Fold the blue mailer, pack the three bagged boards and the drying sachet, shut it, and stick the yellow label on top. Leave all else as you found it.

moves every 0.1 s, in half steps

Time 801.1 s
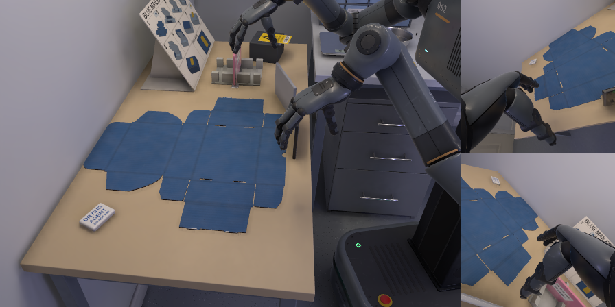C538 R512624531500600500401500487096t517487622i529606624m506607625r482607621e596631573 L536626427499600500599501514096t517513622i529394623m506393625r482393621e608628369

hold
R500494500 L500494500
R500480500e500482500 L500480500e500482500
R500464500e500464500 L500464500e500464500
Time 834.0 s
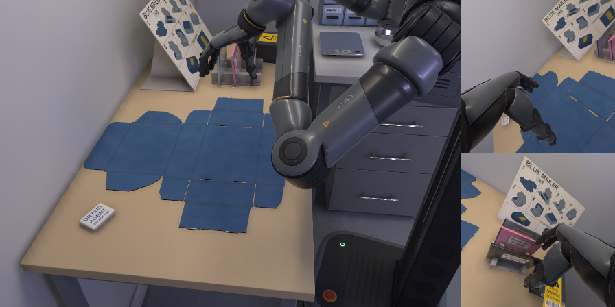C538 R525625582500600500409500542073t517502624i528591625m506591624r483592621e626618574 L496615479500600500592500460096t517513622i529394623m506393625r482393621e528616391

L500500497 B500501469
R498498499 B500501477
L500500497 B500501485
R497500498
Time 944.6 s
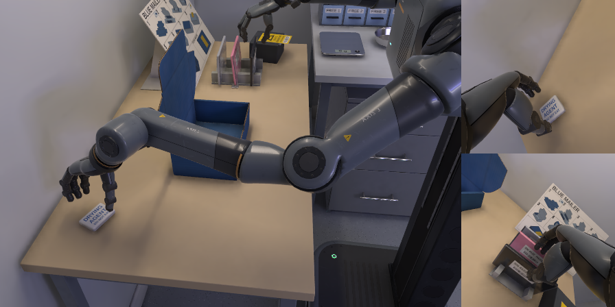C538 R515637575486599500401486504042t517517623i526576625m506576625r485576621e635604570 L419657411487598483584502446069t516496623i527411625m506411625r484411621e531611382

R499538502t500504500i500495500m500495500r500495500
R499546502t500504500i500495500m500495500r500495500
R497548500t500504500i500495500m500495500r500495500
R497542500501502498500t500504500i500495500m500495500r500495500
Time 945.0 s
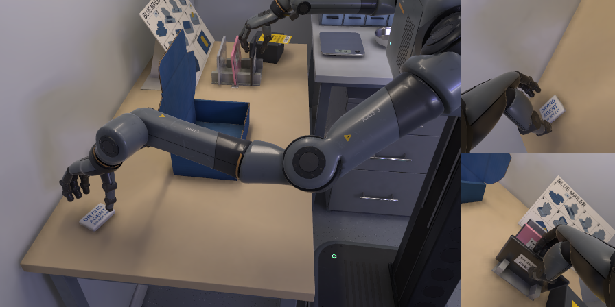C538 R514647576486599500401486505031t517522624i526569625m506570625r485570621e634607569 L419657411487598483584502446069t516496623i527411625m506411625r484411621e531611382

R500526500t500504500i500495500m500495500r500495500
R500512500t500504500i500495500m500495500r500495500
Rt500504500i500495500m500495500r500495500
Rt500504500i500495500m500495500r500495500
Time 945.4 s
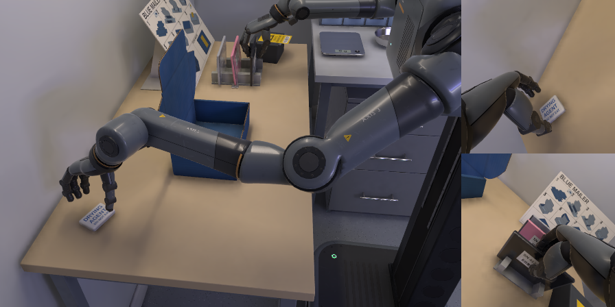C538 R514649576487599501401486505022t517526624i525564625m506565625r486565621e634608568 L419657411487598483584502446069t516496623i527411625m506411625r484411621e531611382

Rt500504500i500495500m500495500r500495500
Rt500504500i500495500m500495500r500495500
Rt500505500i500495500m500495500r500495500
Rt500505500i499495500m500495500r500495500
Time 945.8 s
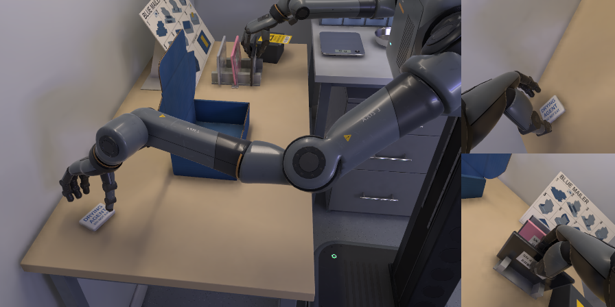C538 R514649576486599501401486505010t517531624i524557625m506558625r486558621e634608568 L419657411487598483584502446069t516496623i527411625m506411625r484411621e531611382

Rt500505500i499494500m500495500r500495500
R500498500t500505500i500499500m500495500r500494500
R500490500t500506498i500496498m500499499r501494500
R501482498t501516495i499491496m500497498
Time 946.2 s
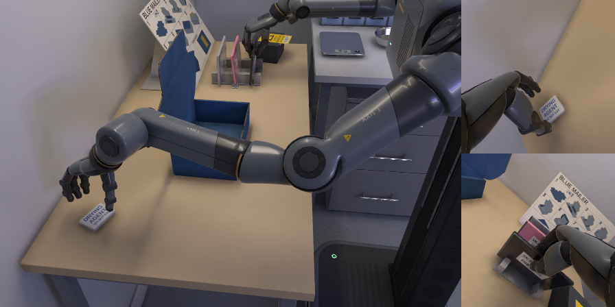C538 R514648576486599501401486505005t517533624i524556625m506555625r487552622e634608568 L419657411487598483584502446069t516496623i527411625m506411625r484411621e531611382

R501468498t503524490i499486494m500495496r500496498
R501458498t503526489i499485493m500494496r500495498
R500456500t503526489i499484493m500493496r500494497
R500466500m500493497r500495498
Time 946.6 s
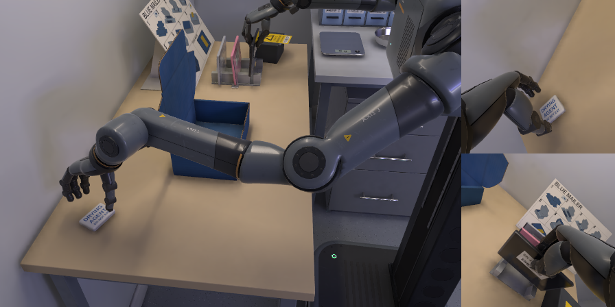C538 R514640576486599501401486505003t517535623i524555625m506554624r487551621e634605570 L419657411487598483584502446069t516496623i527411625m506411625r484411621e531611382

R500480500
hold
hold
hold
R505482489
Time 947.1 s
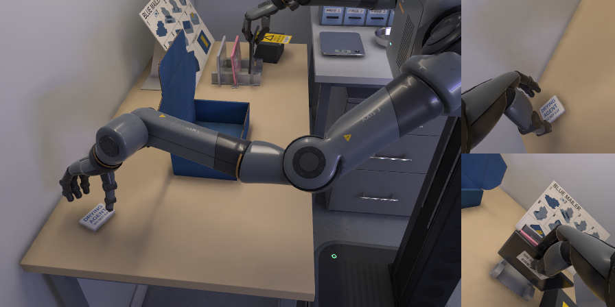C538 R514638576486599501401486505003t517535623i524555625m506554624r487551621e634605570 L419657411487598483584502446069t516496623i527411625m506411625r484411621e531611382

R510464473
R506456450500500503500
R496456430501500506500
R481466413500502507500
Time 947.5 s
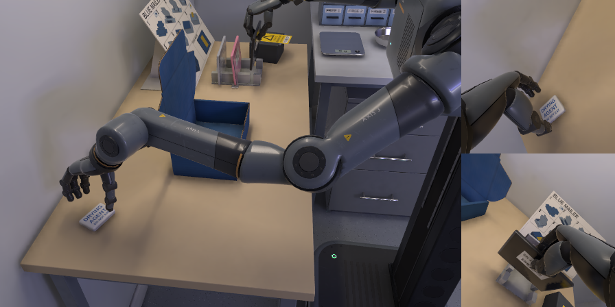C538 R515630566484599501401484505003t517535623i524555625m506554624r487551621e634604570 L419657411487598483584502446069t516496623i527411625m506411625r484411621e531611382

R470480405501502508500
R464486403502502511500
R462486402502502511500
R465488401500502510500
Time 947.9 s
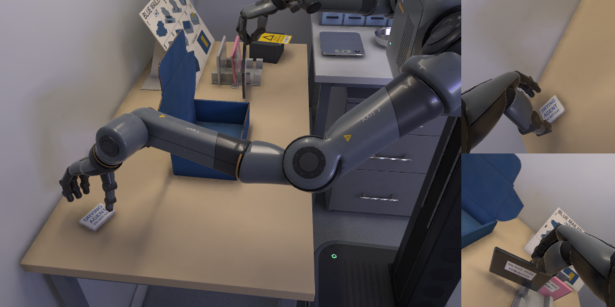C538 R507626545477597503403477507000t517543621i524551623m506550623r487548620e624609570 L419657411487598483584502446069t516496623i527411625m506411625r484411621e531611382

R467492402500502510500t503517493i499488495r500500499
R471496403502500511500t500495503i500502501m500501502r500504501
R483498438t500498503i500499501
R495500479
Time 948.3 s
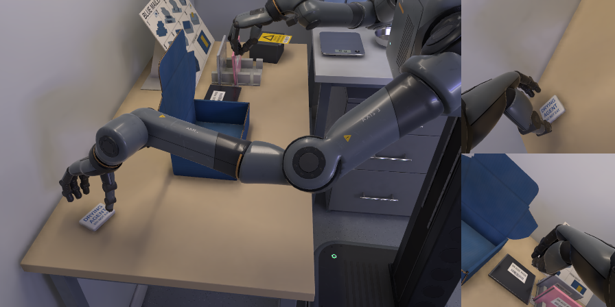C538 R501625526471596505405471507000t516541623i524553625m506551624r487550620e611615568 L419657411487598483584502446069t516496623i527411625m506411625r484411621e531611381

Rt501505499i500496499m500499500
R502500501500500500500t502512495i499492497m500496498
Rt501504499i500497499m500498500
hold
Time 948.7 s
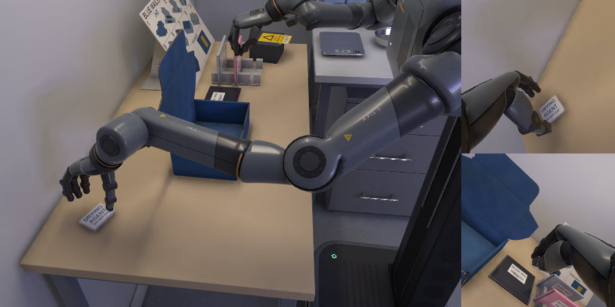C538 R501625526471596505405470507000t516542623i524552625m506551624r487551621e611615568 L419657411487598483584502446069t516496623i527411625m506411625r484411621e531611382

Rt501500500i500501500m500499500
Rt499485503i502520503m500508501r500504501
Rt497458501i505552498m500539502r498524504
Rt500438492i506564487m500565492r495553498
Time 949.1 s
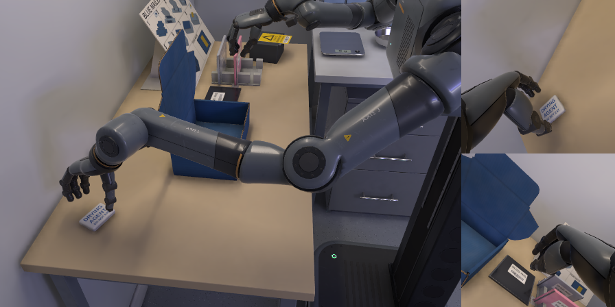C538 R501625526471596505405471507010t516533625i525564627m506556626r487554622e611615568 L419657411487598483584502446069t516496623i527411625m506411625r484411621e531611382

Rt502445486i505552481m500564484r494563488
Rt502460482i503526486m500543481r495550482
Rt501479486i501509493
Rt500489491i501506495m500507494
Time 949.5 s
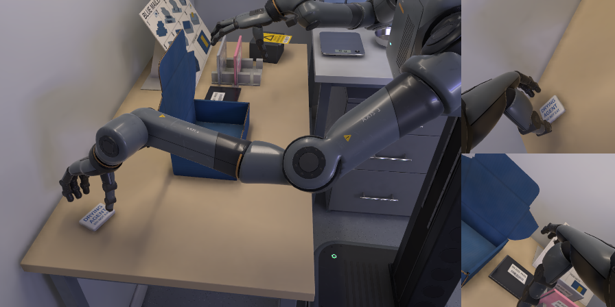C538 R501625526471596505405471507096t517466610i531625610m506629609r480624609e611615568 L419657411487598483584502446069t516496623i527411625m506411625r484411621e531611382

Rt500497496r499506495
R499502502t500503503i500498502m500497503r500498502
R494514505499502494500t500505503m500495504r500496504
R487528511498504486500t500504502i499495504m500495504
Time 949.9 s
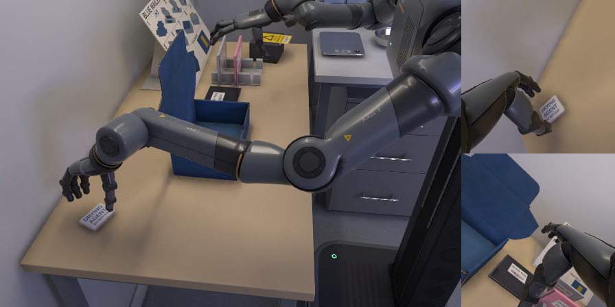C538 R500626526472596505404472508096t517466609i531626610m506628610r480626608e610616568 L419657411487598483584502446069t516496623i527411625m506411625r484411621e531611382

R478548516495508477500t500503503i499495504m500495504r500495504
R470564521494510471500t500504505m500496504
R468570521494510474500i500499501m500498501
R470570518494508478500t499505502i500498501m500499500
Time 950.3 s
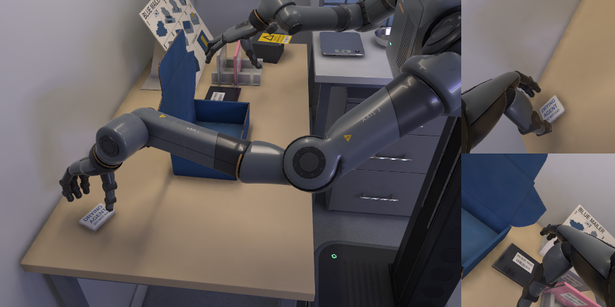C538 R496637530489599502402489514096t517470613i531621614m506623614r481621612e602617567 L419657411487598483584502446069t516496623i527411625m506411625r484411621e531611381

R473568513497504488500t499500500i500499501m500498501
R474564509499502494500t500501501m500500501
R475564504t500506504i500496502m500498501
R476564503t500513506i500493503m500496501
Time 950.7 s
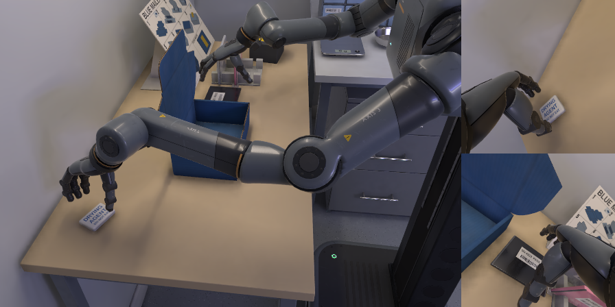C538 R490654533499600500402499517096t517474616i531619615m506622615r481621612e597620563 L419657411487598483584502446069t516496623i527411625m506411625r484411621e531611381

R482552502t500498499i500499500m500499500
R486534502t500499499i500500501m500500501
R494518501t500492496i500505498m500502500
hold
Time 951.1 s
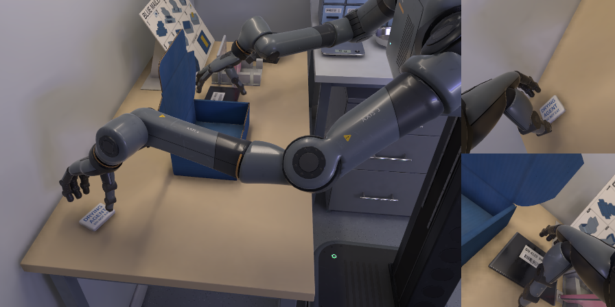C538 R487662533498600500402498517096t516476617i530618616m506621616r481621612e596622561 L419657411487598483584502446069t516496623i527411625m506411625r484411621e531611381

hold
R500498500
hold
hold
R500504500t500505502i499495504m500495504r500496503
